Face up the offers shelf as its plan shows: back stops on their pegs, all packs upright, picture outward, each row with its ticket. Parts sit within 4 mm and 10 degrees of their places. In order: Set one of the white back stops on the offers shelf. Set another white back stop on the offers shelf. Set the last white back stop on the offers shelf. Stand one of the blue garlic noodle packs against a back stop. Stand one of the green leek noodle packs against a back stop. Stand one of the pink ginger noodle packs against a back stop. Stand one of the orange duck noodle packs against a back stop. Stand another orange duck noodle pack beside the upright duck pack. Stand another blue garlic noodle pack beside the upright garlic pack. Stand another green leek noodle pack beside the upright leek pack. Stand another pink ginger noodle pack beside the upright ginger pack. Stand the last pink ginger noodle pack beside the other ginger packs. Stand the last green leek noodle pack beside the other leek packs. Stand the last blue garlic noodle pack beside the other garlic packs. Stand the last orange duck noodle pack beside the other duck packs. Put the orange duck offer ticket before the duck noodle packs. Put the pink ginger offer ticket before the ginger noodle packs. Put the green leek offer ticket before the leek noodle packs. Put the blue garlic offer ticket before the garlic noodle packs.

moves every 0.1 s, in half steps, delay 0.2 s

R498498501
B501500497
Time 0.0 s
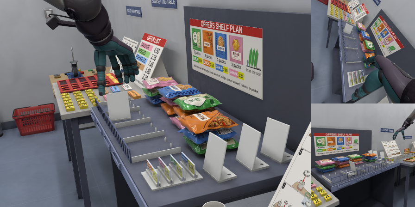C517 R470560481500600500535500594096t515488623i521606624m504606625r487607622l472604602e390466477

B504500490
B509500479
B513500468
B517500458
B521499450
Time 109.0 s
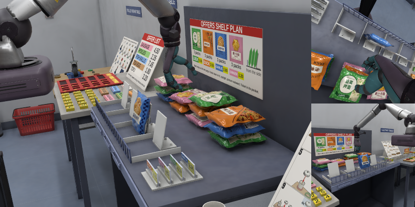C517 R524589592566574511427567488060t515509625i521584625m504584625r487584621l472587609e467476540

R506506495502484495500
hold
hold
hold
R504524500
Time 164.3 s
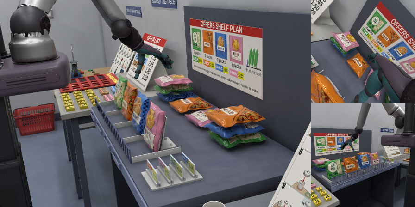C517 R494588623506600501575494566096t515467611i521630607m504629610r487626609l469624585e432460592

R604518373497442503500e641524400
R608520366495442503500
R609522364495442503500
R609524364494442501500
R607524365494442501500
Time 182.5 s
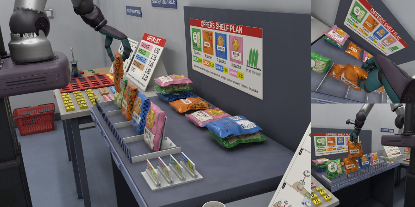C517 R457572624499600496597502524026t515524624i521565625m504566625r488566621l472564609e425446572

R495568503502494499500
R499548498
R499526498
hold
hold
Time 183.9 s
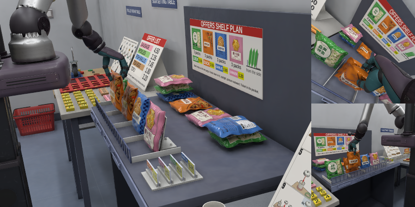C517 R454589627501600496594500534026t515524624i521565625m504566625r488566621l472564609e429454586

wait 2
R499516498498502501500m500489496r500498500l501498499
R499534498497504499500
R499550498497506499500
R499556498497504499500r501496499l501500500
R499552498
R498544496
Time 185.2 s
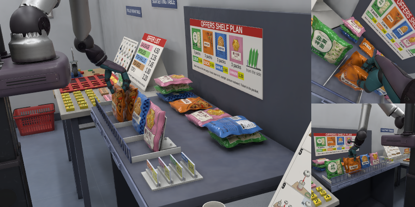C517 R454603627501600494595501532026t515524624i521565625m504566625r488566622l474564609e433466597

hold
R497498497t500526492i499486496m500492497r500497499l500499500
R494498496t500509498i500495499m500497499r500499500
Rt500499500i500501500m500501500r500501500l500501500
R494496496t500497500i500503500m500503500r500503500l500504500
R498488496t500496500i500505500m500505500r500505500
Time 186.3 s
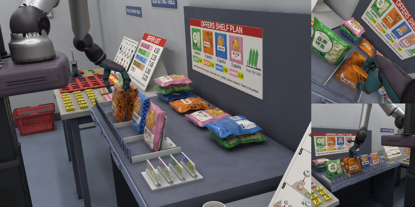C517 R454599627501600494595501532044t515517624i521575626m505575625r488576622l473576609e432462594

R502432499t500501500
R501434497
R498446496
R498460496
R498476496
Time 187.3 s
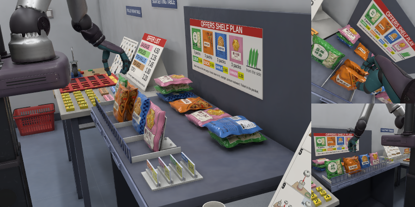C517 R455583627501600494595501532042t515518624i521576626m505576625r488576622l473577609e427451581

R533500463500536509500
R551500443500554513500
R561500432499566516500l500503500
R566502428501572517500
R569502424502574519500l500502500
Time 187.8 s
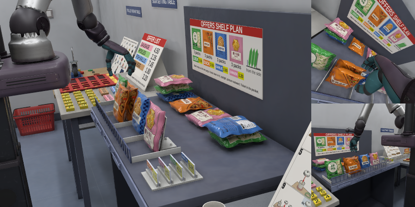C517 R462583619493600495600507506060t515510624i521584626m504584625r488585622l473585609e431451579

R568504422504574518500
R568504422507574519500
R566504423509574516500e552506460
R565504421511574515500
R563504422511574515500
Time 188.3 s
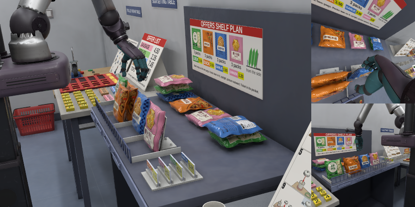C517 R476584604480598506586521454060t515509624i521584626m504584625r488585622l473587609e441451572

R562504421513574514500
R563506422514574511500
R562508421515574509500
R562508421516574506500
R560508420518574505500
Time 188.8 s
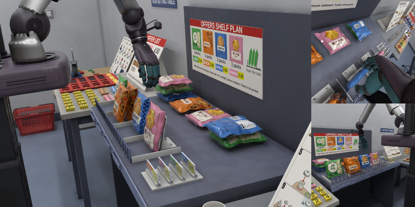C517 R490586589480594527548534419060t515509624i521584626m504584625r488585622l473587609e451453562

R561508421517574503500e539512442
R559508422519574502500e538514443
R560508424518574501500e534514445
R558510425519574498500
R558512425518574496500
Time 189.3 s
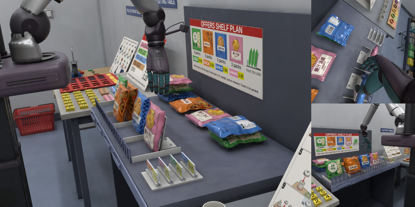C517 R503587574498589546499546411060t515509624i521584626m504584625r488585622l473587609e458455551

R558512425517574494500
R558512425516574492500
R557514427516574491500
R557516427514574487500
R556520430511574486500e524522467
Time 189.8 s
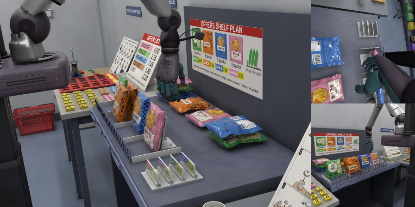C517 R517590559528582550457557430060t515509624i521584626m504584625r488585622l473587609e464459542

R556522430511574486500e524524471
R553524434509570487500e526526479
R547528443507562486500
R538530454505552487500
R527530468502538490500e525528511
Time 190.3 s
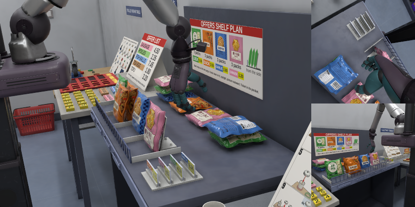C517 R530595544558574533435567465060t515509624i521584625m504584625r488585622l473587609e469464537

R517526479502524495500e521524512
R508518490501512497500e514516511
hold
hold
hold
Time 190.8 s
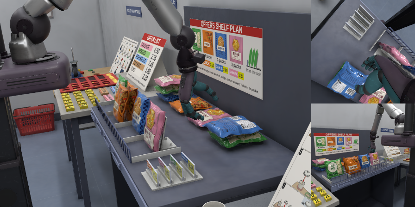C517 R535600539566571522432570478060t515509624i521584625m504584625r488585622l473587609e473468538

hold
hold
R498498501
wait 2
R503528505
R509556509499500498500
R513578509e545564521
R518578509
R530556513
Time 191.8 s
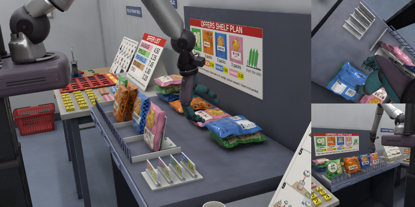C517 R536605540567571522433570478060t515509624i521584626m504584625r488585622l473587609e477474540

R544530515
R556510516
R559504519
R561500518
R559500519501500497500
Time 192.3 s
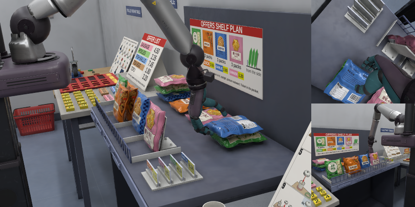C517 R544615543567571522433571478060t515509624i521585625m504585625r488585622l473587609e483483544

R551496516503500492500
R539494513504500485500
R526492508509500476500
R516490506511500471500
R511490504509500472500i499499500m501499500
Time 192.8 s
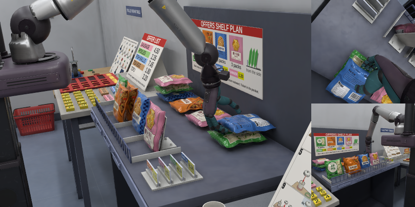C517 R556614547570567523436574479061t515509624i521585625m504585625r488585622l473587609e485487545

R507492501507500477500
Ri500499500
R500496500
R500496500501500497500
hold
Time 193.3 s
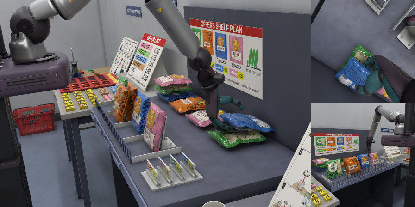C517 R558613548580554526449584483061t515509624i521585625m504585625r488585622l473587609e484486538

hold
hold
Rt500505500i500495500m500495500r500495500l500494500
hold
Rt500505500i500495500m500495500r500495500l499495500
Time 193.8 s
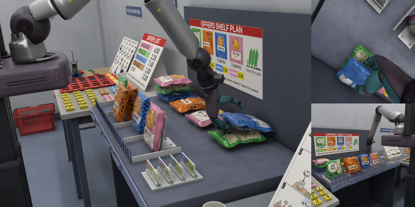C517 R559613548581553526450585483059t515510624i521584625m504584625r488584622l473585609e484486538

Rt500504500i500495500m499495500r500495500l499495500
Rt500504500i500495500m499495500r500495500l500495500
Rt500504500i500495500m500495500r500495500l500494500
Rt500504500i500495500m500495500r500495500l500494500
Rt500504500i500494500m500495500r500494500l500495500
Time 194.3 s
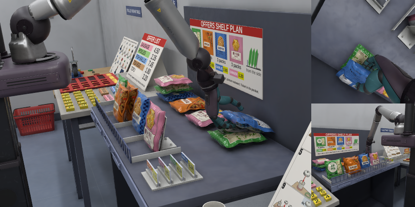C517 R559613548580553526450585483044t515517624i521576626m504576625r488576622l473576609e484486538

Rt500504500i500494500m500495500r500494500l500495500
Rt500504500i500494500m500495500r500494500l500495500
Rt500504500i500494500m500495500r500494500l500495500
Rt500504500i500494500m500495500r500494500l500495500
Rt499500500i500499500m500495500r500497500l500495500
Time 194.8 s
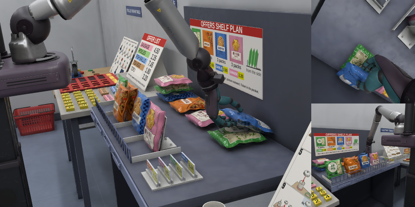C517 R559613548580553526450585483031t515522624i521568626m504569625r488568622l473568609e484486538

Rm500497500r500500499l500495500
Rt501514497i499492498m500498499r500497499l500498500
Rt502528492i499485496m500495498r500496499
R493486499498500505500t504537487i499481494m500492497r500496499l500498500
R482468495495500513500t503535487m501492496r500495498
R474446492493500523500t503535487i499480493m501490496r500494498
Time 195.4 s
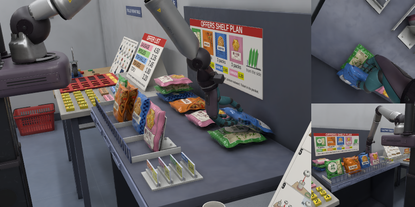C517 R559612548580553526450585483027t515523624i521565626m504566625r487565622l472563609e484486538

R466430489491500528500i500479492l501497499e469448543
R464420488489502534500r501496499e466448540
R461416487488502536500t501534487r501496499
R458412486488500536500i499480493l500499500
R455408483487500535500
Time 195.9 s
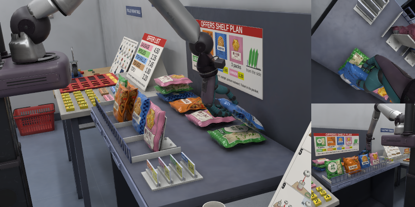C517 R552601546569568523435573479026t517524624i522565626m504565625r488564621l473560609e478475546

R450408483488500532500
R447408480489500529500
R448414482492500526500
R452424482493500523500
R463442486495500518500
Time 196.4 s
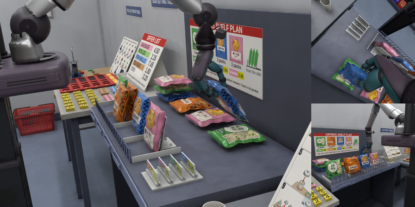C517 R542583543551584517420554473026t517524625i522565626m504565625r488564621l473561609e470466550

R472458491497500512500
R481472493
hold
R494494496499500503500t499535487m500492497
hold
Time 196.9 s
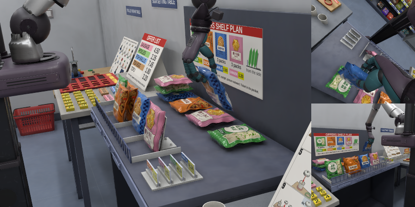C517 R535573540542590514415544472026t517524625i522565626m504565625r488564621l473561609e466462550

hold
hold
R474488514497500503500
R445476534496500511500
R411464556495498518500
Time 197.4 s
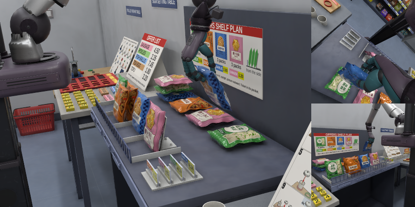C517 R535573540541590514414543472026t516524625i522565626m504565625r488564622l473561609e466462551

R388458572493498523500
R374458580491496528500
R366460586489496529500
R362466588490496531500e437476560
R359474587490496531500e433486579
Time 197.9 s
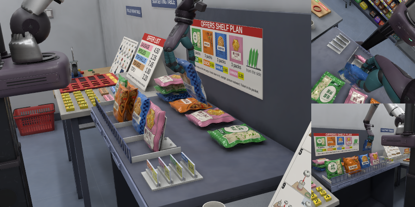C517 R514566553527596509410529469026t516524625i522565626m504565625r488564622l473561609e454454558

R360484589488498532500e433498597
R362498588488498532500e434512605
R367522588490498531500e440530618
R376548579491498528500e447552628
R401580563493498523500e465574629
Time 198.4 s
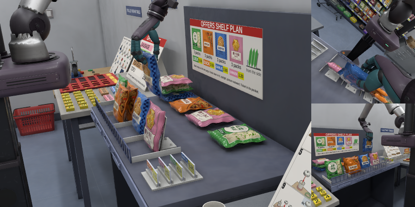C517 R485562572506600502407506465026t516524625i522565626m504565625r488564622l473561609e439453577

R432600543494498516500t499535487l501498500e490582606
R462602522e515576575
R481592507
R491570500
R497550497
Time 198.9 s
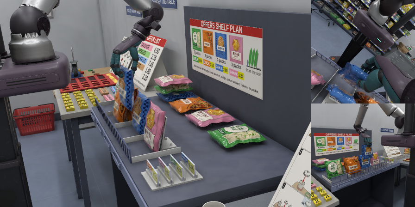C517 R467580583492600497407491464026t516524625i522565626m504565625r488564622l473561609e437468597

R499526498
R498510496
hold
hold
hold
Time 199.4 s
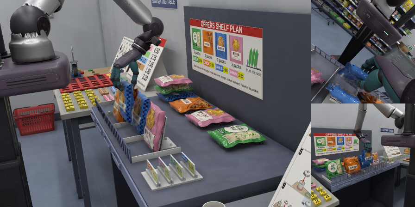C517 R467589583492600497407491464026t516524625i522565626m504565625r488564622l473561609e440472600

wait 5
R500518496
R503536497501502497500
R503554497
R501558497501502497500
R501554497
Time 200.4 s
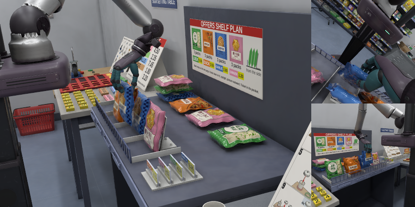C517 R467592583493600497407492464026t516524625i522565626m504565625r488564622l473561609e442475601

R499546498501500497500
R498534496
R498520496
R498510496
hold
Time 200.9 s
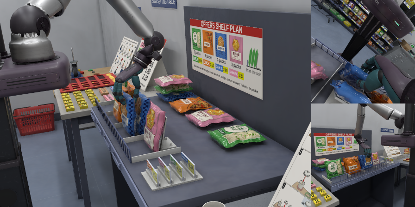C517 R467603583494600497407493465026t516524625i522565626m504565625r488564622l473561609e445482604

hold
R497496499
R497492497
R495490498500498500500
R495492498
R495498498
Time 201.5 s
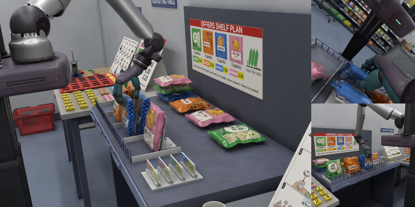C517 R467603583494600497407494465026t516524625i522565626m504565625r488564622l473561609e445481603

R497506497t499535487i498480493m500493498l501498499
R498508496
R498508496
hold
hold
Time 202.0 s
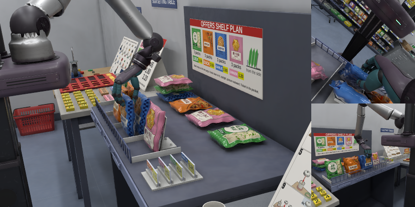C517 R467603583494600497407493464026t515524624i520565626m503565625r488564622l473561609e445481604

R499506498t499527492i500484495m501494498l501499500
Rt499509498i500495499m500498500r500499500l500499500
R497506497t500499500i500501500m500501500r500501500l500501500
Rt500497500i500503500m500503500r500504500l500503500
Rt500496500i500505500m500506500r500505500l500505500
Rt500493500i500510500m500511500r500511500l501513500
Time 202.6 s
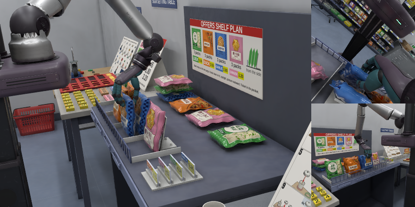C517 R467603583494600497407493464031t515521625i520567626m504567625r488565622l473562609e445482604

Rt500495500m500508500l500512500
Rt500499500i501505500m500504500r500506500l500511500
Ri501500500
Rt500502500
hold
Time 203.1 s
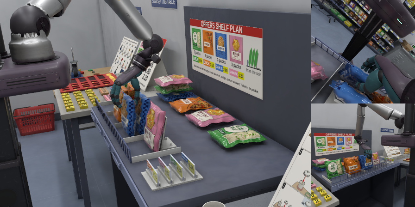C517 R466604583494600497407493464044t515517625i521576626m504576626r487576622l473577609e445482604

Rt500501500
R498498496
R499488498
R501476497
R504468498
R504462498
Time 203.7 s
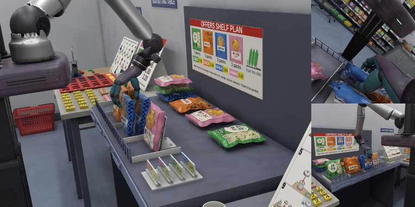C517 R467602583494600497407494464043t516518625i521575626m504576626r487576622l473578609e445481604

R504450498
R504438498
R502432499
R499434498
R499448498
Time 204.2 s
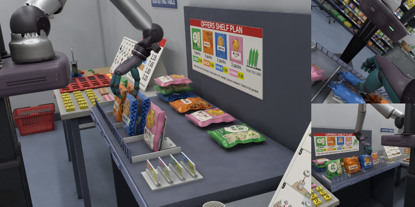C517 R468592583494600498407494464043t516518625i521575626m504576626r487576622l473578609e441473600

R499462498
R499478498
hold
hold
hold
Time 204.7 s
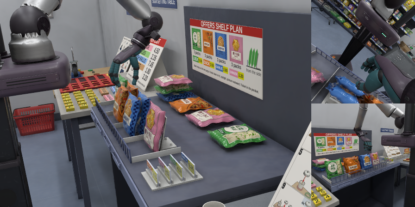C517 R468584583494600497407494464043t516518625i521575626m504576626r487576622l473578609e438468598

B500499500
B500490500
B500475500
B500460501
B500452501
B501451501
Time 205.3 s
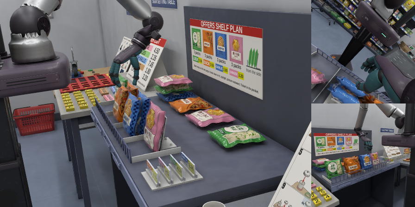C517 R469584578494600497407493464043t516518625i521575626m504576626r487576622l473578609e441468589

B501459500
B500474500
R495500504
hold
hold
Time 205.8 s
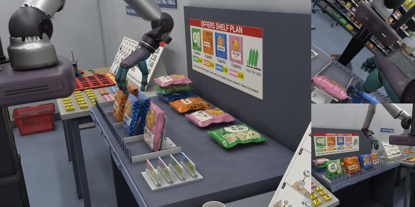C517 R477584556494600498407493463043t516518625i521575626m504576626r487576622l473578609e446468572

hold
hold
hold
hold
hold
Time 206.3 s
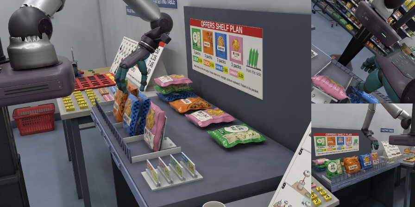C517 R476584558494600497407493464043t516518625i521575626m504576626r487576622l473578609e446468573

R509502496500482500500t499499500i500502500m500502500r500502500l500502500
R522506494502462499500t499487500i500514500m500513500r500514500l500514499
R534510493502442499500t500475500i500525500m501521501r500521500l500522495
R541512492502432499500t500469496i500530496m500532497r500534496l500522492
R545512492502426499500t500469491i500534487m500538487r500533490l499526484
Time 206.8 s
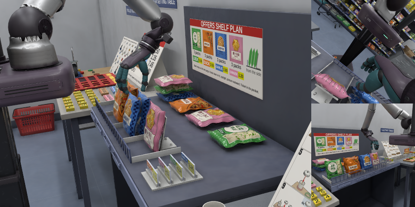C517 R478585558494600497412494452057t515511625i521583626m504583626r487584622l472587609e445470574

R545512492502424499500t501470484i500528484m500532483r500529486l497527478
R545512492502424499500t498478486i500517488l498518484
R545512492502424499500t498487490i500511491m500509493r500509493l498510489
R545514492502424499500t500494494i500505495m500504497r500506495l499503497
R545514492502424499500t501498497l500501500
